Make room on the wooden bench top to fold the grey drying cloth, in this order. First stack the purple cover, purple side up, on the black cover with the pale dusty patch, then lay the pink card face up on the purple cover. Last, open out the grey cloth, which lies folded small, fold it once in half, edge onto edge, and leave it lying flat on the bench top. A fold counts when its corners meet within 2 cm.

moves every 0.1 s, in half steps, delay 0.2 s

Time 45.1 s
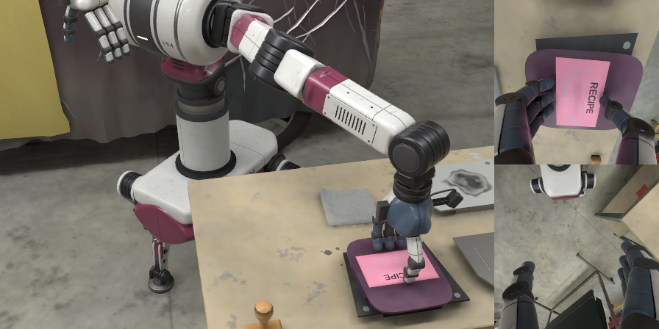C535 R417628538500600500581500442126t500425645i523574647m500574647r477574647e366579599 L564687437500600500516500401073t500546645i523455647m500455647r477456647e515620498

hold
hold
L495468512t500491500i500508500m500508500r500508500e480478501
L489438525501502499500t500487500i500512500m500512500r500511500e462456503
L478434539503518497500t500488500i500512500r500511500
L474452550505534494500t500489500i500512500m500512500r500512500
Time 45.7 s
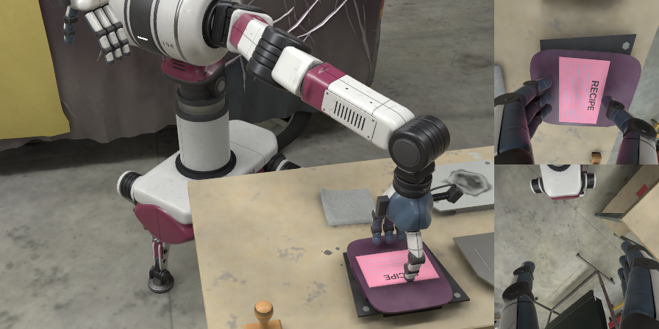C535 R417628538500600500581500442126t500425645i523574647m500574647r477574647e366579598 L564683438500600500516500401072t500546645i523456647m500456647r477456647e513619498

L475474552507544493500t500489500i500512500m500512500r500512500
L476490548507550490500t500488500i500512500m500512500r500513500
L476498545507552490500t500488500i500511500m500511500r500511500
L474500547508550491500t500494499i500503499m500503499r500504499
L476500548508550491500t500497500i500503500m500503500r500504500e441476517
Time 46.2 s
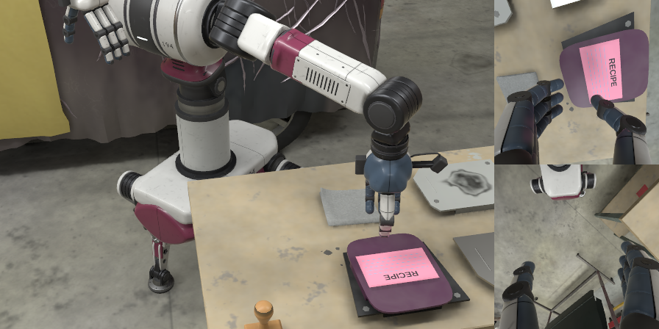C535 R417628538500600500581500442126t500425645i523574647m500574647r477574647e366579598 L558674450507600502482503402038t500529645i523474647m500474647r477473647e497605501

L477498547508550491500t500495499i500503499m500503499r500503499
L476498545507550490500t500489497i500507499m500507499r500507499
L476498545507550490500t500498500i500501500m500501500r500502500
L477500547508548491500t500493498i500503499m500504499r500504499
L477502547508548491500t500504502i500498501m500498501r500498501
